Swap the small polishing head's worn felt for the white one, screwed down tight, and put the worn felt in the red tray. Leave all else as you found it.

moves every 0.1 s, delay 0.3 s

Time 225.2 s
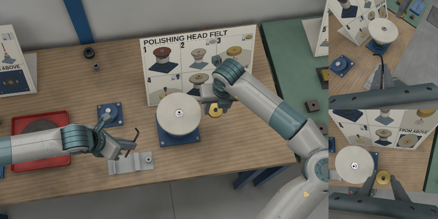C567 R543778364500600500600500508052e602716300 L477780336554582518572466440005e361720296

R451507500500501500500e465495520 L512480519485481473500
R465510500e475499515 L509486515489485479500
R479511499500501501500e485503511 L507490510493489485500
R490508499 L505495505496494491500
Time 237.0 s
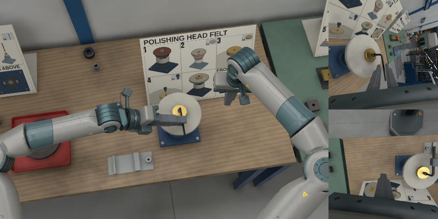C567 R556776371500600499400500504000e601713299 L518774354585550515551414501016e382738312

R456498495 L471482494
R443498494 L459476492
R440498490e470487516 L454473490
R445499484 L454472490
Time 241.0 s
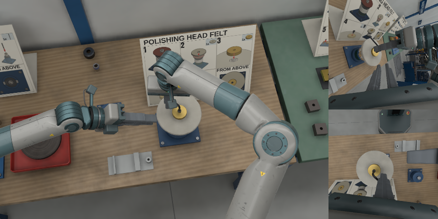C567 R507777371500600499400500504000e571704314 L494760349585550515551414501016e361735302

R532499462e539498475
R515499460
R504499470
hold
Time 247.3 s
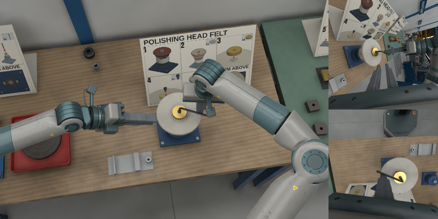C567 R532778364499600501400499504000e594709303 L494760349585550515551414502016e361735302

R500499487
R500499486
R499499485
R499499484
R499499483
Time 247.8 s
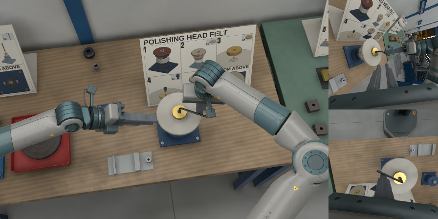C567 R532778363499600501400499505000e594709302 L494760349585550515551414502016e361735302

R499499484e498497500
R498500484
R497500484
R496499487
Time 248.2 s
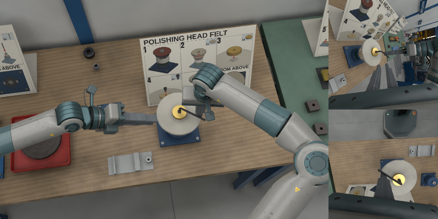C567 R532778361499600501400499505000e595709302 L494760349585550515551414502016e361735302

R495499489
R494499488
R494499488
R494499489
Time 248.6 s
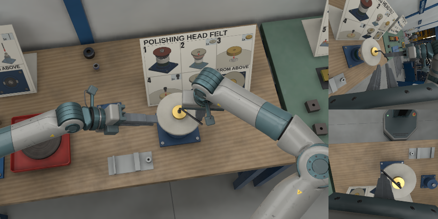C567 R531779358500600501400500505000e596708301 L494760349585550515551414501016e361735302

R494499490
R492499488
R492499488
R492499489
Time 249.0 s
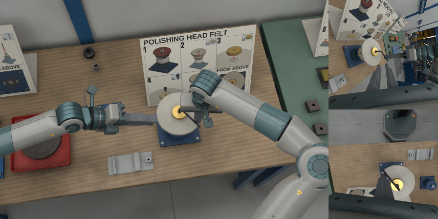C567 R530779356500600500400500505000e596707300 L494760349585550515551414502016e361735302

R492499489
R492499489
R491498489
R499498498500500500500
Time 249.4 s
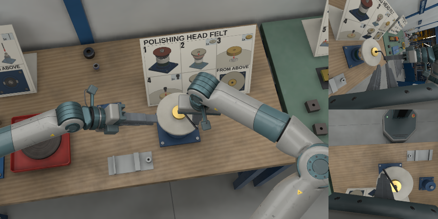C567 R528779354500600500400500504000e595707300 L494760349585550515551414502016e361735302

R500498497
hold
R499499496499499500500
hold
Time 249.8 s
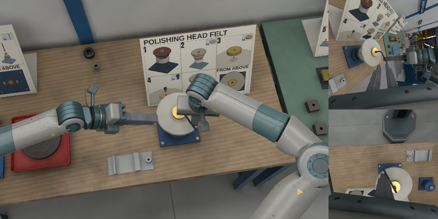C567 R528779354500600501400500505000e595706300 L495760350585550515551414502016e361735302

R498499496
hold
R497499494
R496499492499499500500
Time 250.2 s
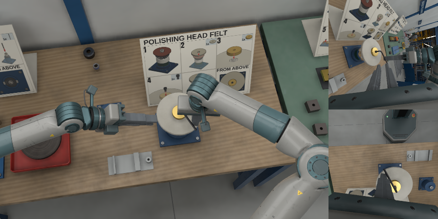C567 R528779354500600501400500504000e595707300 L494760349585550515551414501016e361735302

R494499490
R493499489
R491499488
R498498497500500500500
hold
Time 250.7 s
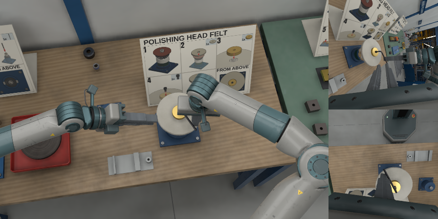C567 R528779353500600501400500504000e596707300 L494760350585550515551414502016e361735302

R499498497
hold
hold
hold
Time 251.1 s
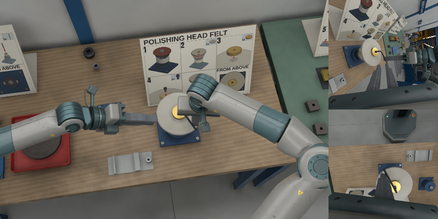C567 R528779354500600502400500504000e596707300 L494760349585550515551414501016e361735302

R498498496
R501495500
R504491503
R504480503
R504470504 L501500499500499500500
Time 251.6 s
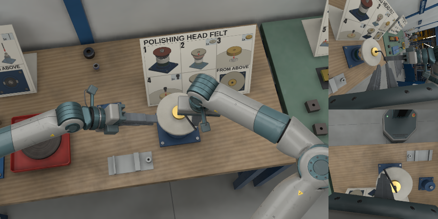C567 R528778354500600501400500504000e596707300 L494760349585550515551414502016e361735302

R509467506 L509504501500495500500
R516470510 L517508502500490500500
R521480512 L522510501501487500500
R523490512 L523510501501487500500
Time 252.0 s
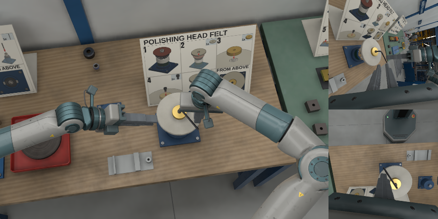C567 R530773355500600501400500504000e596706299 L494760349585550515551414502016e361735302

R523497512e503503500 L521510501501488500500e530452495
R522500512 L519510500500488500500e530465499
R522500513 L519511500500488501500e526489507
R526500516 L525514500500485501500e527523522
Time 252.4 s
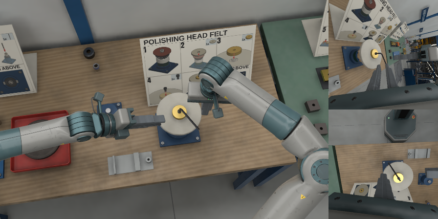C567 R536765359500600501400500504000e596705298 L501763350582550527550414508016e367723301

R532501519 L531515503501481500500e533542531
R533502519 L531513505501480499500
R529502516 L526508505501483498500
R520500510 L517504502501488498500e526526516
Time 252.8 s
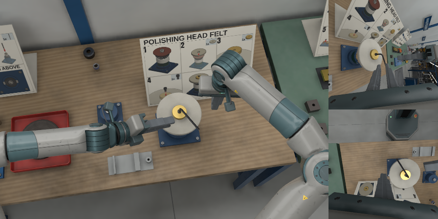C567 R544766364500600501400500504000e598707298 L509768351577551538550415515016e376717303

L508502499e514517509
Le506512505
hold
hold
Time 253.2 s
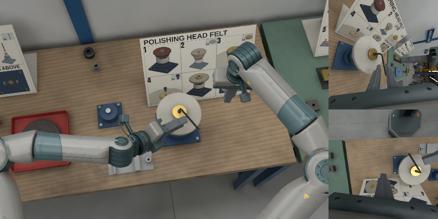C567 R555767370499600500400499504000e600710298 L518772353568551553545414524016e388728312

hold
hold
hold
hold
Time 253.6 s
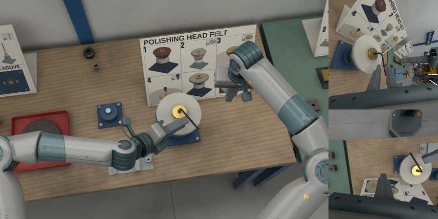C567 R556766371500600501400500504000e600710298 L519773353567550555544414525016e389731313

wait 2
L505502504501497501500e511510505
L511505509501495501500e520519509
L514507510501495501500e522522510
L511506509
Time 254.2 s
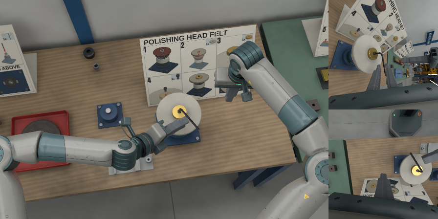C567 R556766371500600501400500504000e600710298 L519773353567550555544414525016e389731313

L506504504
L502501501
hold
hold
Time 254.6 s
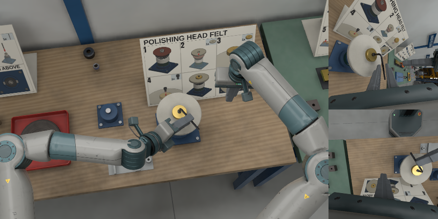C567 R556767371500600501400500504000e600710298 L523775356564550558544414526016e395736315

L499499499500500500484
hold
hold
hold
hold
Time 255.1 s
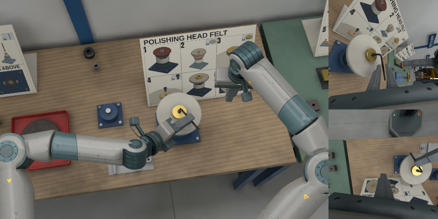C567 R556766371500600501400500504000e600710298 L524775357564550559544414526016e396737316

L499497499
L499496499
L499495499
L499493498
L499492498
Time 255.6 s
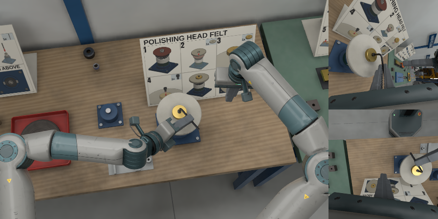C567 R556766371500600501400500504000e600710298 L524775357564550558544414526005e396737316

R499499499 L499491498
L500490498
L500489498
hold
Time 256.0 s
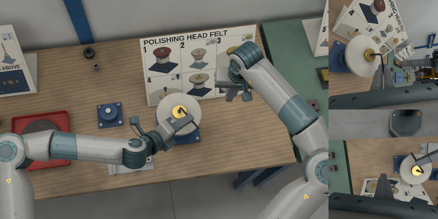C567 R556766371500600501400500504000e600710298 L524773357564550559544414526005e396736316

L499495498
hold
hold
hold
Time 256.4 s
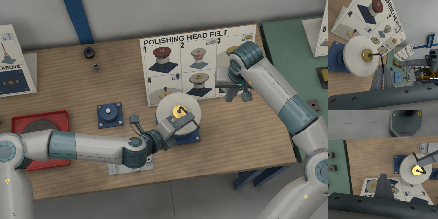C567 R556767371500600501400500504000e600710298 L524771356563550559544414526005e396734315

R501498495500500500540 L489499494502505505500e491487495
R504497491500500500540 L478500489504511512500e482474489
R507495486501500500540 L462500482507518520500e469458480
R508494483501500500540 L450501477509524527500e464449472
R511494480 L441501474510528531500e463447467
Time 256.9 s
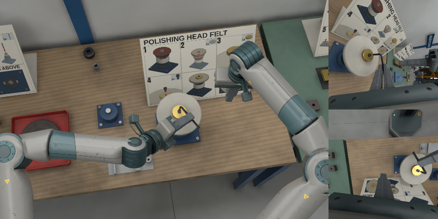C567 R556767371500600501400500504000e600710298 L523771356564551558545415525005e396733315

R513494477 L438502473511530533500e466453466
R516494475 L440504474511531534500
R516493473 L444508475511531535500
R517493472 L448514476511531536500
